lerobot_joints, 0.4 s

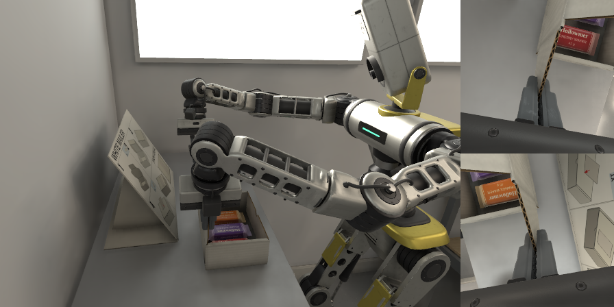R joints 88 26 -67 57 -89 98 -55, 579 -153 172, 1 31 -95, 100 -4 0, 2. L joints 86 20 -55 46 -100 105 -68, 595 174 172, -2 -31 -95, -100 5 0, 2. Torso joints 416. Base. Camera 677 694 551, -21 -90 -39, -98 22 3
{"right_j1.pos": 88.1, "right_j2.pos": 25.6, "right_j3.pos": -66.8, "right_j4.pos": 57.3, "right_j5.pos": -88.7, "right_j6.pos": 97.8, "right_j7.pos": -55.1, "right_grip.pos": 2, "left_j1.pos": 85.6, "left_j2.pos": 20.3, "left_j3.pos": -54.6, "left_j4.pos": 45.9, "left_j5.pos": -100.2, "left_j6.pos": 104.6, "left_j7.pos": -68.2, "left_grip.pos": 2, "t1.pos": 415.6, "forward.pos": 0.0, "left.pos": 0.0, "turn_left.pos": 0.0}

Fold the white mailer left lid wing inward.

{"right_j1.pos": 87.6, "right_j2.pos": 27.0, "right_j3.pos": -66.7, "right_j4.pos": 60.9, "right_j5.pos": -89.0, "right_j6.pos": 96.8, "right_j7.pos": -50.9, "right_grip.pos": 0, "left_j1.pos": 84.6, "left_j2.pos": 21.8, "left_j3.pos": -54.2, "left_j4.pos": 49.6, "left_j5.pos": -100.1, "left_j6.pos": 104.3, "left_j7.pos": -64.1, "left_grip.pos": 0, "t1.pos": 415.6, "forward.pos": 0.1, "left.pos": 0.0, "turn_left.pos": 0.0}
